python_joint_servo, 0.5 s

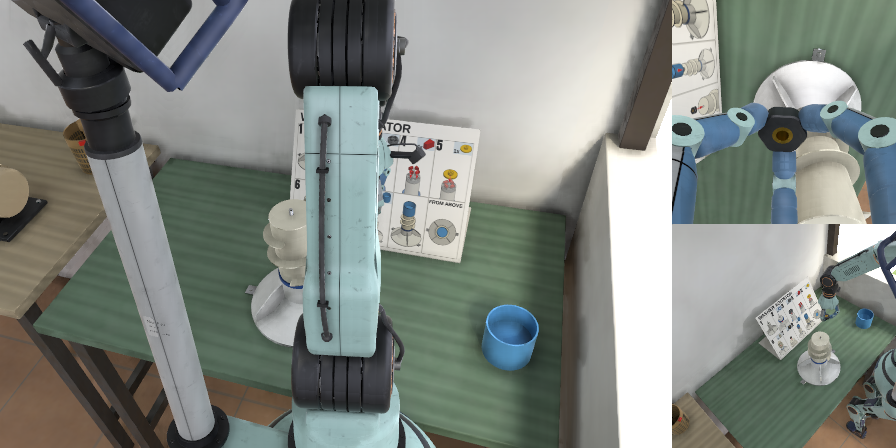R joints -13 6 118 -3 47 -143, 378 82 264, 1 -1 -100, -92 38 -1, 26, tips 0 -21 146, 17 10 146, -19 11 146. Torso joints 280. Base. Camera -386 -148 976, 67 26 -69, 30 -95 -7
arm.servo_j([-0.219, 0.112, 2.068, -0.050, 0.823, -2.498])
arm.gripper.move(0.026)
arm.move_thumb(0.000, -0.021, 0.146)
arm.move_index(0.017, 0.010, 0.146)
arm.move_middle(-0.019, 0.011, 0.146)
torso.move(0.280)
base.move(0.000, 0.000, 0.000)

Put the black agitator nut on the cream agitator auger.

arm.servo_j([-0.515, 0.039, 2.003, -0.074, 0.984, -2.550])
arm.gripper.move(0.011)
arm.move_thumb(0.000, -0.008, 0.140)
arm.move_index(0.003, 0.000, 0.138)
arm.move_middle(-0.004, 0.002, 0.138)
